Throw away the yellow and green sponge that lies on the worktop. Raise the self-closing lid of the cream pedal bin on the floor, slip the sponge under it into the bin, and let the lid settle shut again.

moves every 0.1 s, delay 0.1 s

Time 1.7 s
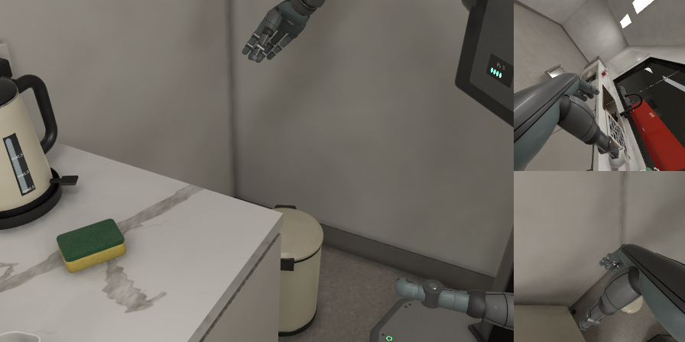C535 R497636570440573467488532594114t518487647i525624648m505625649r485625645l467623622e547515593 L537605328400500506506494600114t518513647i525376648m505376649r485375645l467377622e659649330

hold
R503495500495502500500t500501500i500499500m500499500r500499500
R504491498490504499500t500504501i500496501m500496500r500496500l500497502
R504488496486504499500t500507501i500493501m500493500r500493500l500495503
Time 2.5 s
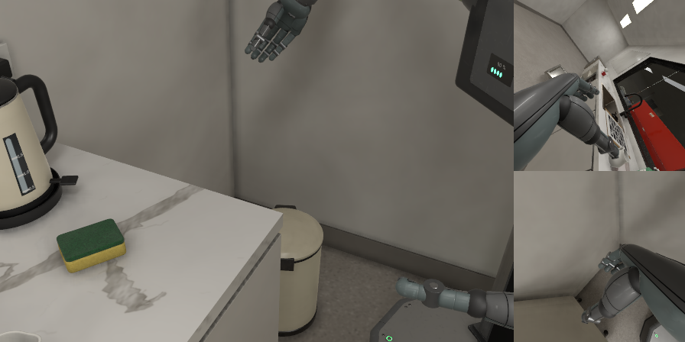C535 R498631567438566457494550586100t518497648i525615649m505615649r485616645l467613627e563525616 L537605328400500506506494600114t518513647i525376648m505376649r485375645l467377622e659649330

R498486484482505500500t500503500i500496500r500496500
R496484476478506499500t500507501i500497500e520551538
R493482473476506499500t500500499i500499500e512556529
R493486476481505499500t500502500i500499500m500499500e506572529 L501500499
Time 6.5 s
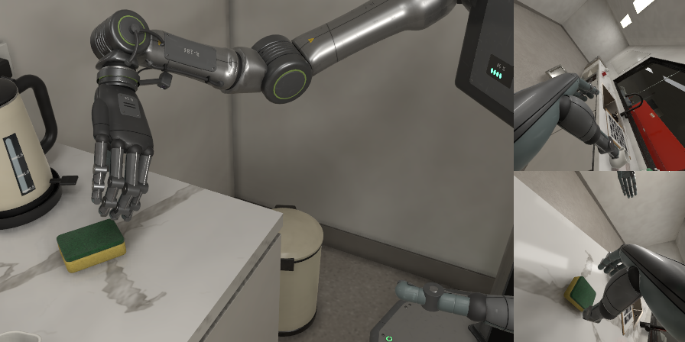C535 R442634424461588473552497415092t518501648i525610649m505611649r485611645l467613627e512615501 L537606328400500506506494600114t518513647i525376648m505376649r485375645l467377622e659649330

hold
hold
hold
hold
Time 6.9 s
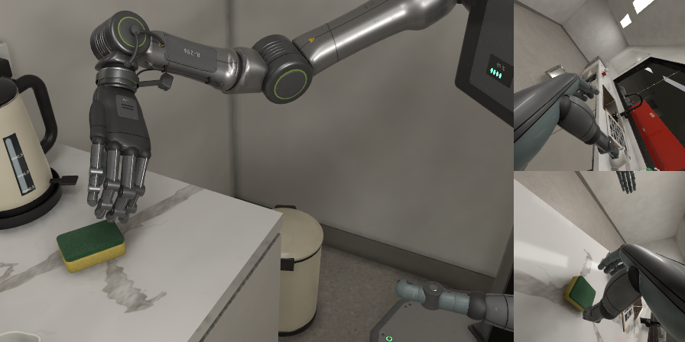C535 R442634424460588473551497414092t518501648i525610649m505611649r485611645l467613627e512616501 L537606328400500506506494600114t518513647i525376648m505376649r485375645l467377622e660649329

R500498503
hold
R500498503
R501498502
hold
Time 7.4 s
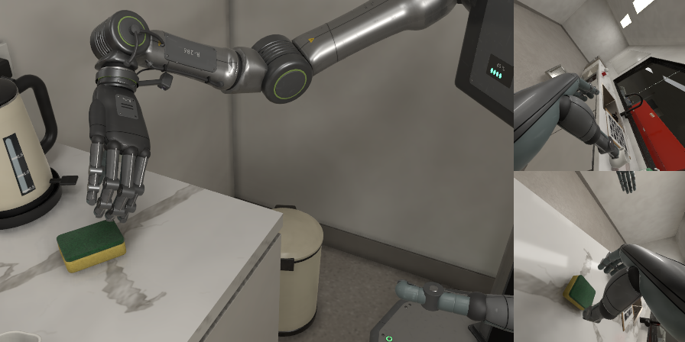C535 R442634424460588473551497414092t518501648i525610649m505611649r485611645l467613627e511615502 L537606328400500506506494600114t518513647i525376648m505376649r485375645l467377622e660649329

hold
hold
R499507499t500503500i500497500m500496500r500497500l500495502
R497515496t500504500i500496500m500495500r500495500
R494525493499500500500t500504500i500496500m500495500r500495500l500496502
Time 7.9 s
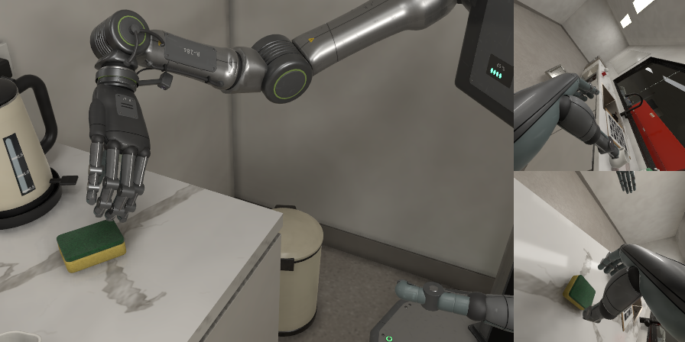C535 R441635424460588473551497414089t518502648i525609649m505609649r485610645l467610628e512616501 L537606328400500506506494600114t518513647i525376648m505376649r485375645l467377622e660649329

R493530492t499500500i500501500m500499500
R493532493t500508500i500497500m500498500
R494529495t500501500i500499500m500499500r500499500
R496525497t500502500
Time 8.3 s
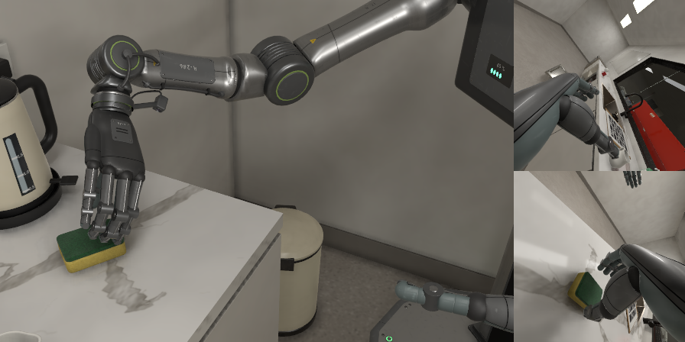C535 R438646421460588473551496414080t518508648i525606649m505605649r485606645l467608629e512615499 L536606328400500506506494600114t518513647i525376648m505376649r485375645l467377622e659649329

R497521499i500499500
R499513500
hold
hold
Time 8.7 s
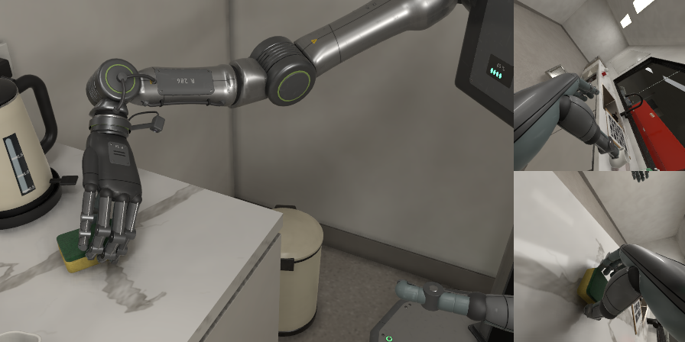C535 R437653420460587473551496414080t518507648i525605649m505605649r485605645l467608630e513615498 L537606328400500506506494600114t518513647i525376648m505376649r485375645l467377622e659649329

R502499501
hold
Ri500499500m500498500r500498500l500498500
Rt500504500i500496500m500495500r500495500l500495500
Rt500508500i500492500m500492500r500492500l500492500
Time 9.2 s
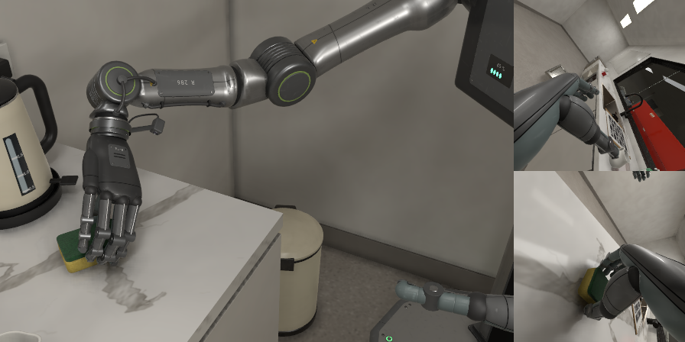C535 R437653420460587473551496414077t518508648i525603649m505603649r485603645l467604630e513615498 L537606328400500506506494600114t518513647i525376648m505376649r485375645l467377622e660649329

Rt500510500i500490500m500490500r500490500l500491500
Rt500510500i500489500m500489500r500489500l500490500
Rt500510500i500490500m500494500r500494500l500495500
Rt500509500i500495500m500495500r500495500l500495500
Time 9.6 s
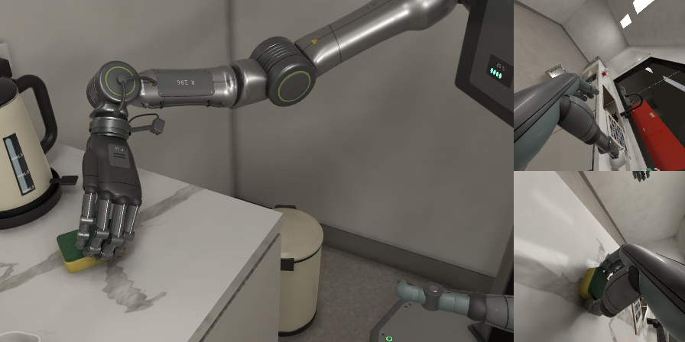C535 R437653420460587473551496414057t518517648i525592650m505592649r485591645l467593630e513615498 L537606328400500506506494600114t518513647i525376648m505376649r485375645l467377622e660649329

Rt500503500i500495500m500495500r500496500
Rt501506499i500494499m500497499r500494500l500495500
Rt502522495i500485497m500493498r500494500l500494500
Rt503537490i500479495m500489497r500495500
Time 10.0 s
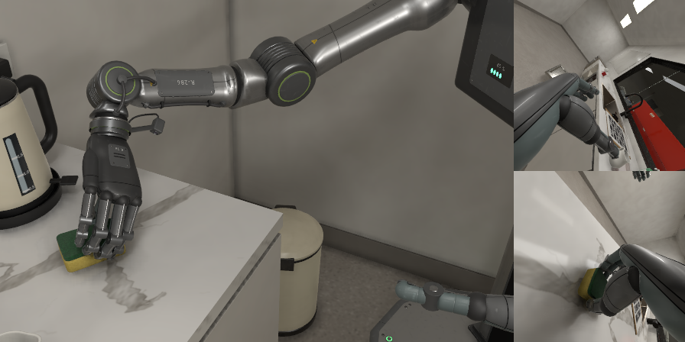C535 R437653420460587473551496414048t518522648i525586649m505589649r485586645l467588630e513615498 L537606328400500506506494600114t518513647i525376648m505376649r485375645l467377622e660649329

Rt502533491r500496500l500496500
Rt501521495i500487498m500492499r500494500l500496500
Rt500508499i500492499r500494500l500495500
R502499502t500503500i500493499m500495500r500493500l500495500
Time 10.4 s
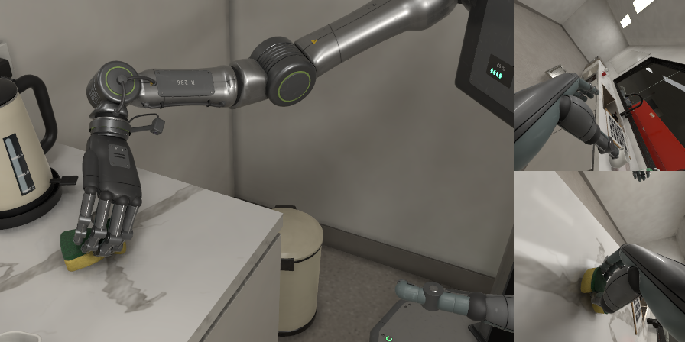C535 R437653420460587473551496414027t519536646i525579649m505582648r485581645l467582630e513615498 L537606328400500506506494600114t518513647i525376648m505376649r485375645l467377622e660649329

R503499502t500502500i499494499r500494499l500495500
Rt500502500i499495500m500497500
Rt500503500i500496500
Rt500503500i500496500r500497500
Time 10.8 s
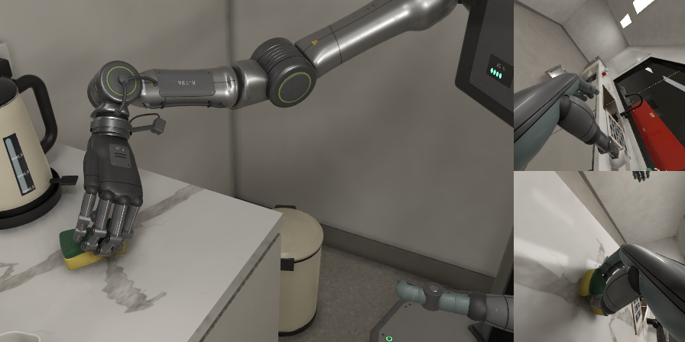C535 R437653420460587473551496414035t518528648i525580650m505581649r485577645l467577630e513616498 L537606328400500506506494600114t518513647i525376648m505376649r485375645l467377622e660649329

Ri500496499r500497500l500499500
Rt500505499r500497500
Rt500505499i500496499
R502492504m500498500
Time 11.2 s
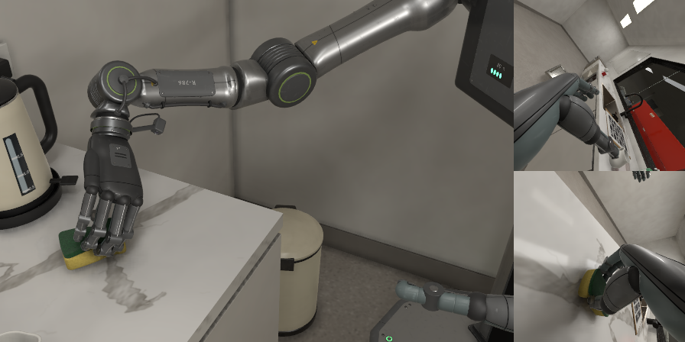C535 R437653420460587473551496414039t518524649i525580650m505581649r485575645l467576630e513616498 L537606328400500506506494600114t518513647i525376648m505376649r485375645l467377622e660649329

R503482508499498501500t500506499
R504474520497497503500
R507471534495495505500i500497499
R511473549495494507500
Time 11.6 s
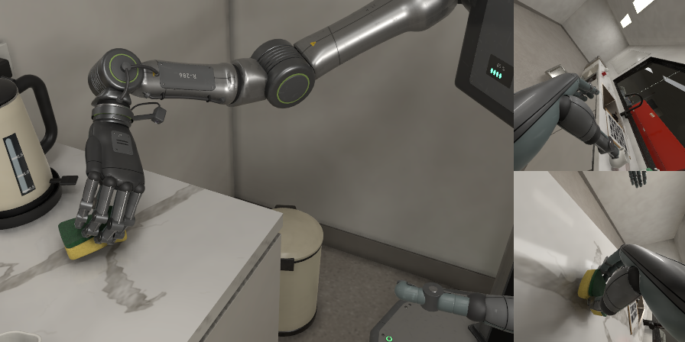C535 R438646425458585469554496416041t518523649i525581650m505582650r485575645l467576630e513620503 L536606328400500506506494600114t518513647i525376648m505376649r485375645l467377622e659649329

R515479561496493508500t500507499
R518485568497493509500
R521492572499493509500
R523497574501493509500
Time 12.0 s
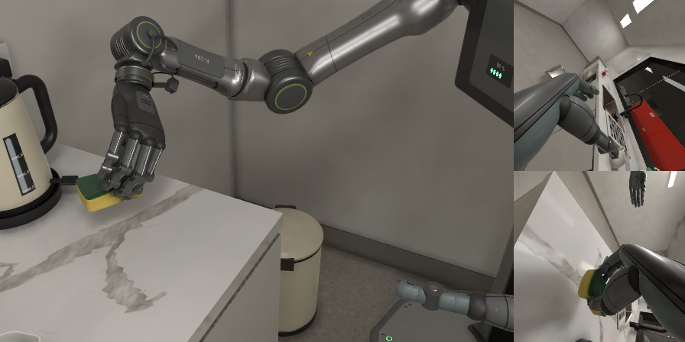C535 R444640447451579462560499420041t518523648i525581650m505582650r485575645l467576630e515633522 L537606328400500506506494600114t518513647i525376648m505376649r485375645l467377622e660649329

R525502574502494508500
R526506574503495507500t500507499
R527509573503496506500
R527512572503496505500
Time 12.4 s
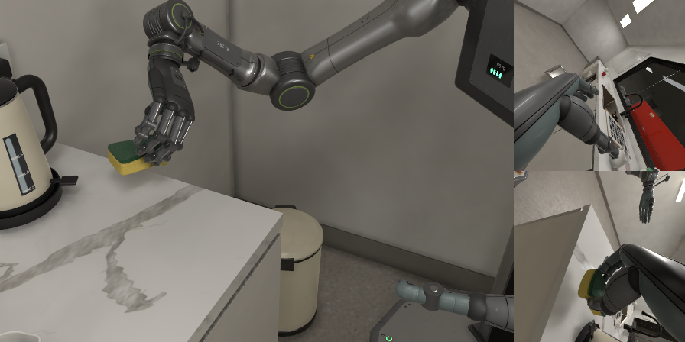C535 R453641472446575461565508424041t518522648i525581650m505582650r485575645l467576630e520642546 L537606328400500506506494600114t518513647i525376648m505376649r485375645l467377622e660649329

R527516571503497503500
R527520570
R526524570501500498500
R525527569499502495500
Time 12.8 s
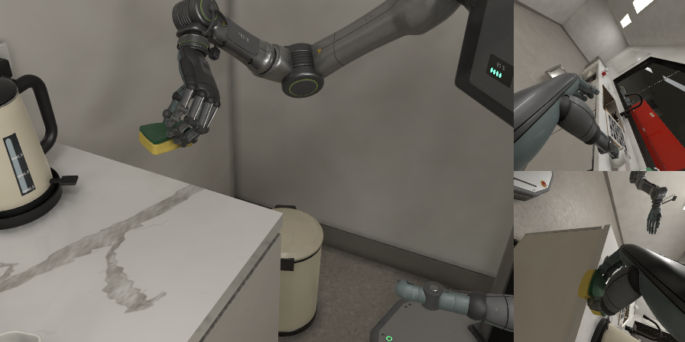C535 R462648496445574462566511426041t518522648i525581649m505582650r485575645l467576630e530646571 L537606328400500506506494600114t518513647i525376648m505376649r485375645l467377622e660649329

R522531567496504491500
R520536565493507489500
R518541562490511487500
R517545560487515485500
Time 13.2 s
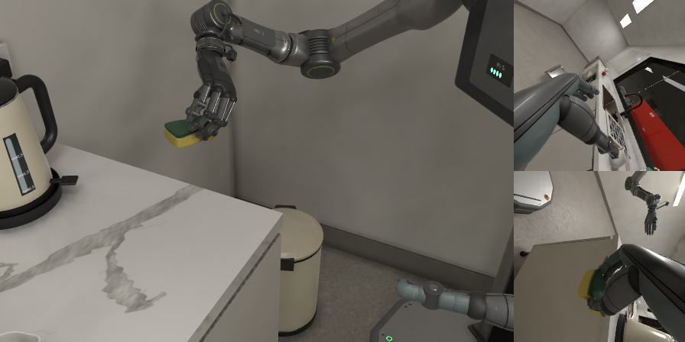C535 R469660519451578460561498421041t518522648i525581649m505582650r485575645l467576630e545645595 L537606328400500506506494600114t518513647i525376648m505376649r485375645l467377622e660649329

R516548558484518484500
R516550556483520484500
R517552555482523485500
R518552554482525486500
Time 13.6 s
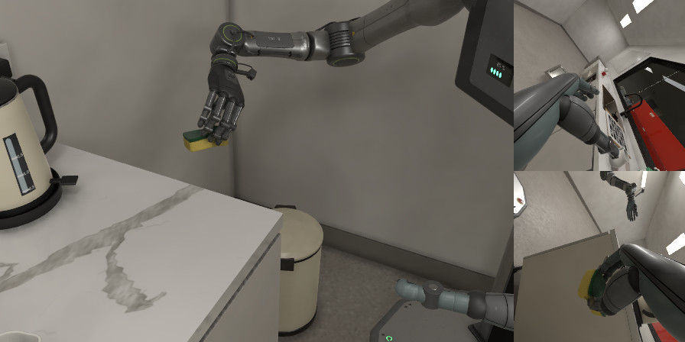C535 R475677539456578455538471412041t518522648i525581649m505582650r485575645l467576630e564646610 L536605328400500506506494600114t518513647i525376648m505376649r485375645l467377622e660649329

R519552554482526488500
R520551554484527490500
R521551554485527491500
R523549553486528492500
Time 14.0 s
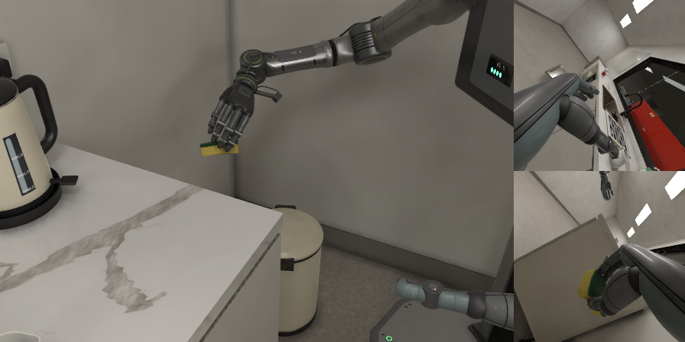C535 R482696558452575453504449414041t518522648i525581650m505582650r485575645l467576630e583649616 L536605328400500506506494600114t518513647i525376648m505376649r485375645l467377622e659649329

R525547553488528494500
R527545554490528495500
R528543555492528496500
R529542555493528497500
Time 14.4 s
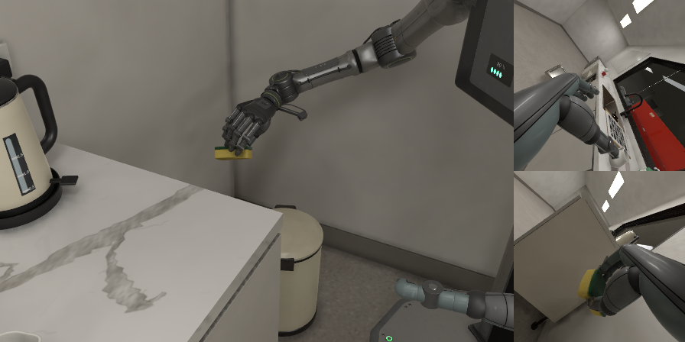C535 R490712578443572461472438427041t518522648i525581650m505582650r485575645l467576630e599652618 L536605328400500506506494600114t518513647i525376648m505376649r485375645l467377622e659649330

R530540555495528498500
R531538555496528499500
R532536555498528500500
R533535555500529500500
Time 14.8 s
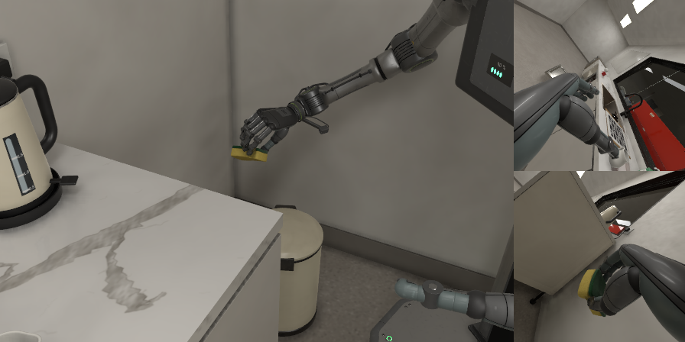C535 R501726599434572478448435444041t518522648i525581650m505582650r485575645l467576630e613655616 L536605328400500506506494600114t518513647i525376648m505376649r485375645l467377622e659649330

R533533554502529500500
R534531554503528500500
R534529555505528500500
R534528555507528500500
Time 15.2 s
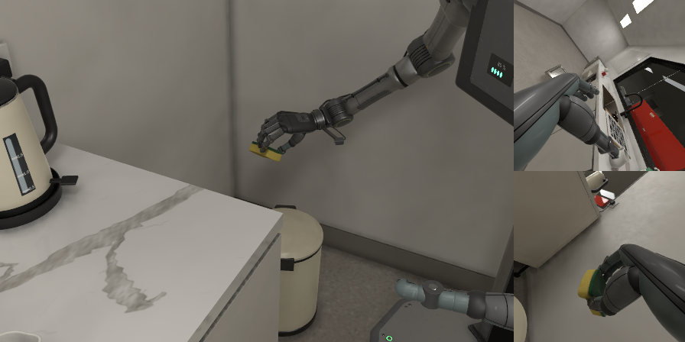C535 R513738620432573503431437464041t518522648i525581650m505582650r485575645l467576630e623657613 L537605328400500506506494600114t518513647i525376648m505376649r485375645l467377622e659649330

R534526554508529499500
R533525552509528498500
R531522548510526497500
R526519541510523497500
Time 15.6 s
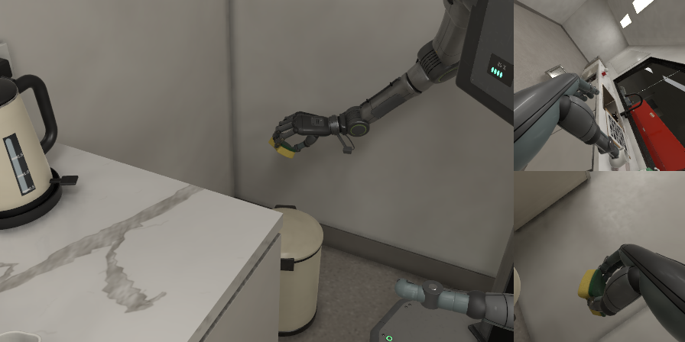C535 R525747641439573531421442483041t518522648i525581650m505582650r485575645l467576630e628659609 L537605328400500506506494600114t518513647i525376648m505376649r485375645l467377622e659650330

R522516534509521496500
R516512525507516497500
R509507514505510498500
hold
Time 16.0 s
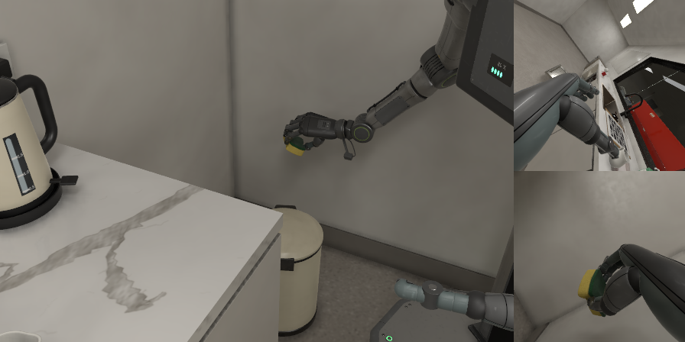C535 R533752652451572549416446495041t518522648i525581650m505582650r485575645l467576630e629661607 L536606328400500506506494600114t518513647i525376648m505376649r485375645l467377622e659650330

hold
hold
hold
hold
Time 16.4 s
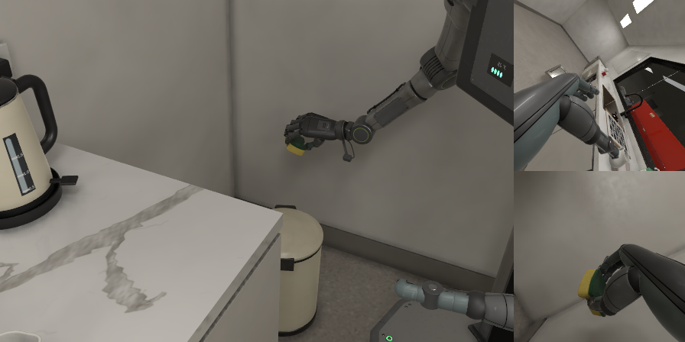C535 R533752652452572550416446495041t518522648i525581650m505582650r485575645l467576630e629662606 L536606328400500506506494600114t518513647i525376648m505376649r485375645l467377622e659650330

hold
R499499498
R498499498
hold
hold
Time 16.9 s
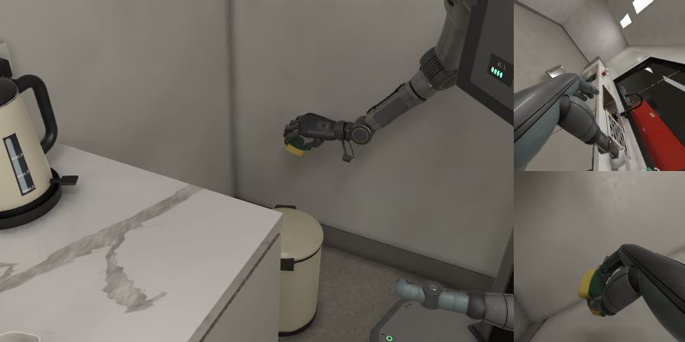C535 R532752652452571550416446495041t518522648i525581650m505582650r485575645l467576630e629662606 L536606328400500506506494600114t518513647i525376648m505376649r485375645l467377622e659650330

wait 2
R501501500 L501501500
R501505500e500506500 L501506500e500507500
R500511499e501513500 L501512500e500513500
R501518500e501519501 L501518500e500519499
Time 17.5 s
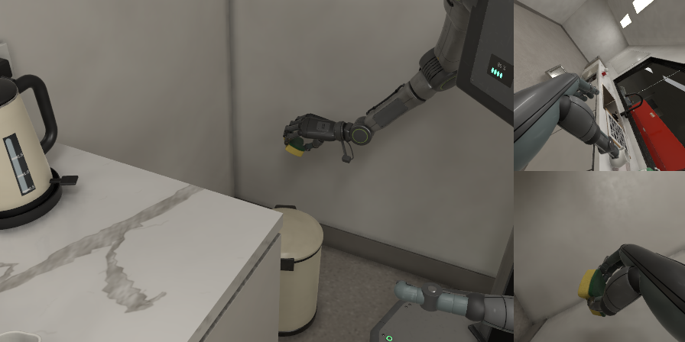C535 R532754652451571550416446495041t518522648i525581650m505582650r485575645l467576630e629664606 L536608328400500506506494600114t518513647i525376648m505376649r485375645l467377622e659652330

R501523500e499524500 L501522500e500523500
R501528500e496528497 L501528500e502528503
R500529500e496528497 L502529500e502529504
R501528500e497528498 L502528500e502529503
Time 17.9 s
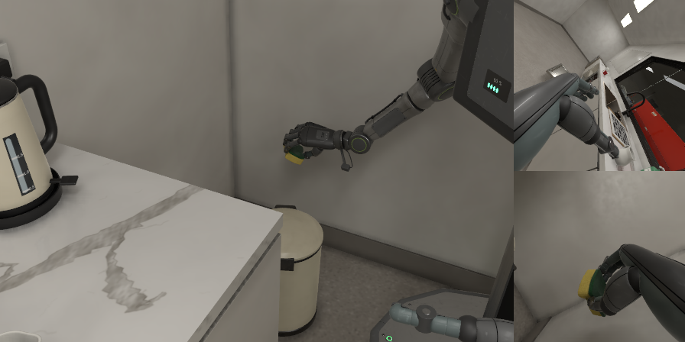C535 R532763652451571550416446495041t518522648i525581650m505582650r485575645l467576630e628673605 L536617328400501506506494600114t518513647i525376648m505376649r485375645l467377622e660661331

R501526500e499526499 L501525500e500527501
R501524500e500525500 L501523500e499525500
R500524500e500525500 L501524500e500525500
R500523500e501524501 L501523500e500524499
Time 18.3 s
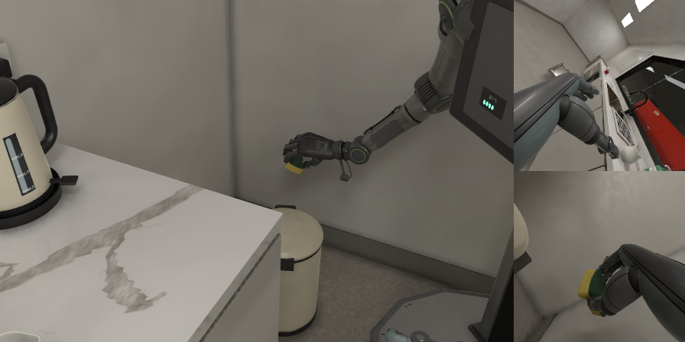C535 R532772652451571550416446495041t518522648i525581650m505582650r485575645l467576630e627682605 L536626328400500506506494600114t518513647i525376648m505376649r485375645l467377622e660670331

R500524500e500525500 L501524500e500525500
R501523500e500524500 L501523500e500524499
R501523500e500524500 L501523500e500524500
R500524500e499525500 L501524500e500525501
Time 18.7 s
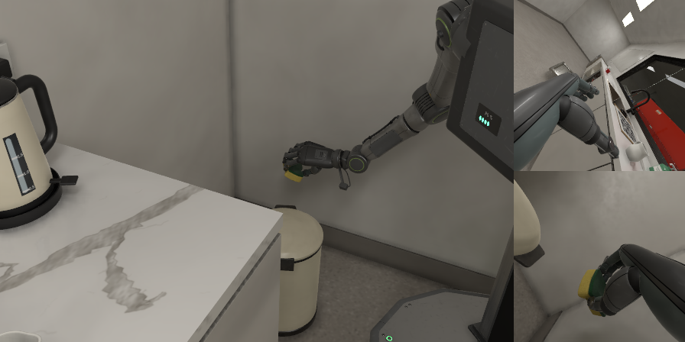C535 R532781652451571550416446495041t518522648i525581650m505582650r485575645l467576630e627691605 L536635328400500506506494600114t518513647i525376648m505376649r485375645l467377622e660679331

R500523500e500525500 L501523500e500525500
R500524500e500525500 L501524500e500525500
R501524500e501525500 L501523500e500525500
R501524500e501525500 L502524500e500525500
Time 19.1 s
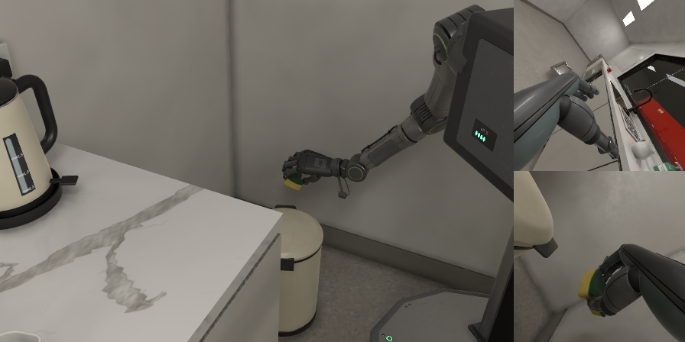C535 R532790652451571550416446495041t518522648i525581650m505582650r485575645l467576630e627699605 L536644328400500506506494600114t518513647i525376648m505376649r485375645l467377622e660687331

R501524500e500525500 L501524500e500525500
R500523500e501524501 L501523500e500524499
R500523500e501524501 L501523500e499524499
R500524500e500525500 L501524500e500525500
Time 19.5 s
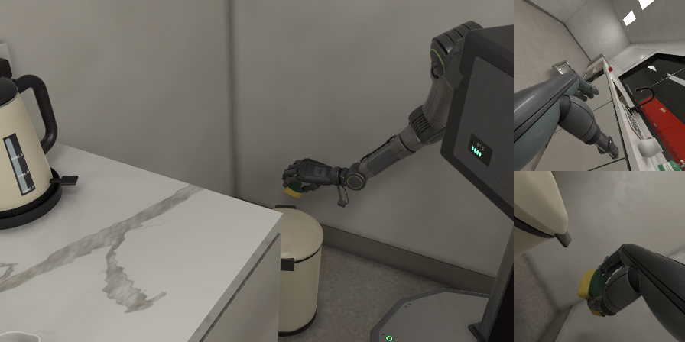C535 R532798652451571550416446495041t518522648i525581650m505582650r485575645l467576630e627708605 L536652328400500506506494600114t518513647i525376648m505376649r485375645l467377622e660696331

R501523500e501524500 L501523501e500524500
R501520500e503522502 L501520501e499521497
R500514500e505518504 L501514500e498516495
R500508500e504511503 L501508500e498509495
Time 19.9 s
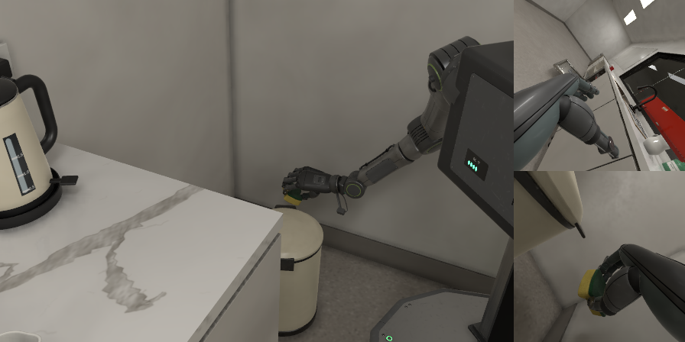C535 R532806652451571550416446495041t518522648i525581650m505582650r485575645l467576630e628716606 L536660328400500506506494600114t518513647i525376648m505376649r485375645l467377622e659704330

hold
hold
hold
R499509497
R497520493
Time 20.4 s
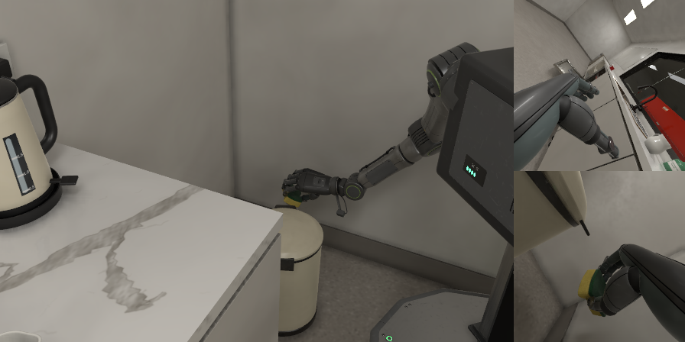C535 R532807652451571550416446495041t518522648i525581650m505582650r485575645l467576630e628717606 L536660328400500506506494600114t518513647i525376648m505376649r485375645l467377622e659705330

R496533487
R496540484 L501499500
R496537479
R497529474
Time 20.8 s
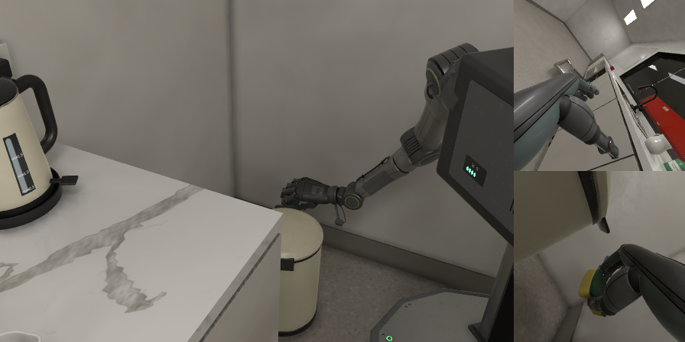C535 R531818647451571550416446495041t518522648i525581650m505582650r485575645l467576630e617726596 L536661328400500506506494600114t518513647i525376648m505376649r485375645l467377622e659705330

R498514473
R499501475
R499489483
R500481491
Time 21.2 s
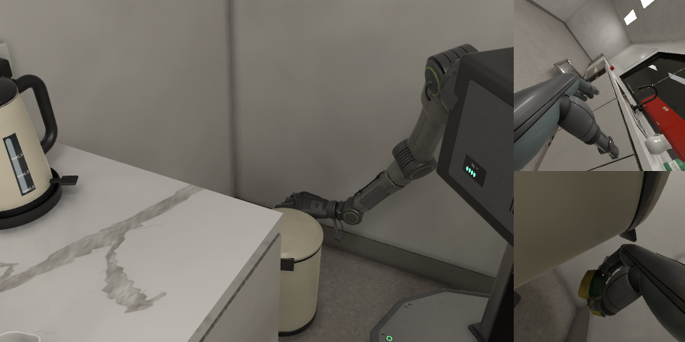C535 R530823638452571551416446495041t518522648i525581650m505582650r485575645l467576630e619728593 L536660328400500506506494600114t518513647i525376648m505376649r485375645l467377622e659704330

R500476496
R500474497
R500472495
R500471492
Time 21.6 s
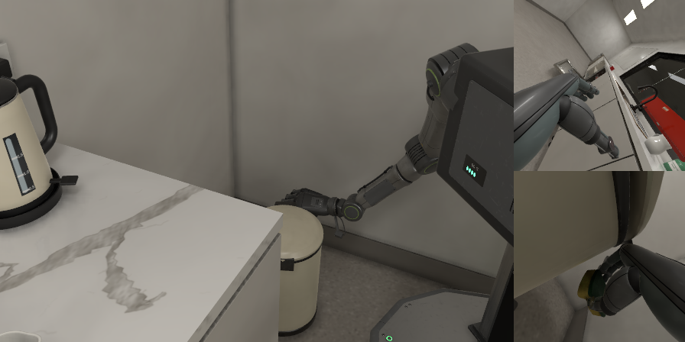C535 R530815637452572551416447495041t518522648i525581650m505582650r485575645l467576630e629724597 L537660328400500506506494600114t518513647i525376648m505376649r485375645l467377622e659705330

R499468489
R499464486
R498463484
R498463484
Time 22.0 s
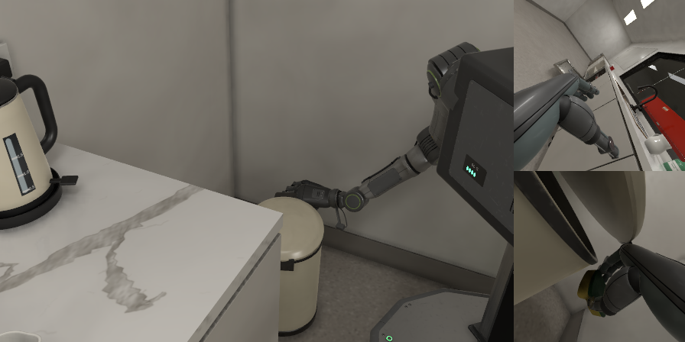C535 R530804633451572550416446496041t518522648i525581650m505582650r485575645l467576630e638718602 L536660328400500506506494600114t518513647i525376648m505376649r485375645l467377622e659705330

R498467485501500500500
R499473488
R498478488499501500500
R498482487497501500500
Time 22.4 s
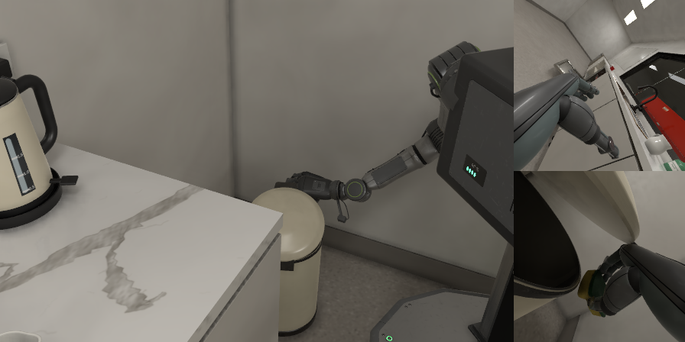C535 R529793628451572549416446495041t518522648i525581650m505582650r485575645l467576630e643714605 L537660328400500506506494600114t518513647i525376648m505376649r485375645l467377622e659705330

R496484481495501499500
R495485475493501499500
R494488468492501498500
R494492464491501498500
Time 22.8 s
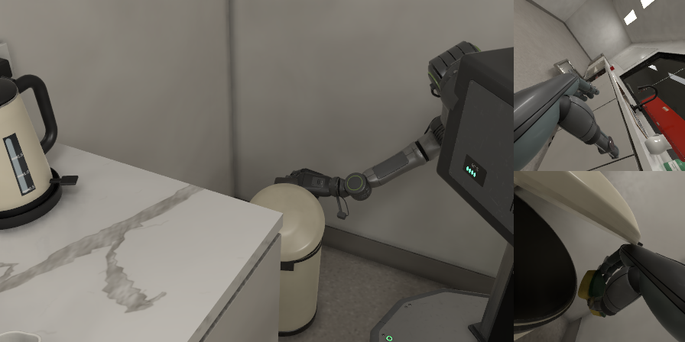C535 R527788621452576545415447500041t518522648i525581650m505582650r485575645l467576630e645713605 L536660328400500506506494600114t518513647i525376648m505376649r485375645l467377622e659705330

R493495462490500498500
R493495462489500498500
R493498463489501498500
R493503464489501498500
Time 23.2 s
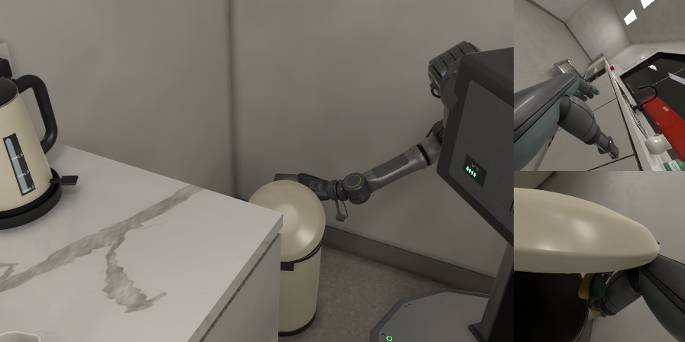C535 R525786607455582535414449507041t518522648i525581650m505582650r485575645l467576630e646716601 L536660328400500506506494600114t518513647i525376648m505376649r485375645l467377622e659705330

R494513470491501498500
R495524477493500499500
R498530486496500499500
R499531491497500499500
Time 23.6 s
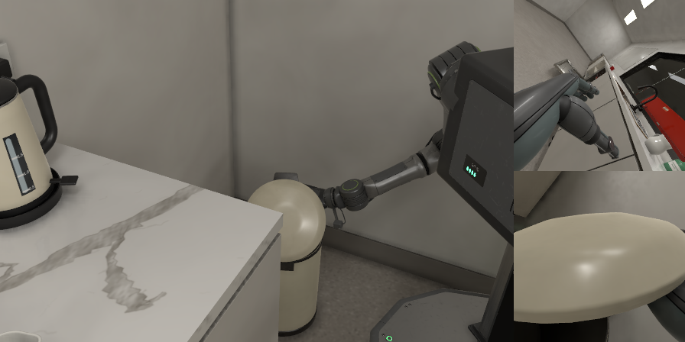C535 R523792597456586527413452513041t518522648i525581650m505582650r485575645l467576630e644722594 L537661328400500506506494600114t518513647i525376648m505376649r485375645l467377622e659705330

R500523495
hold
hold
R500500500
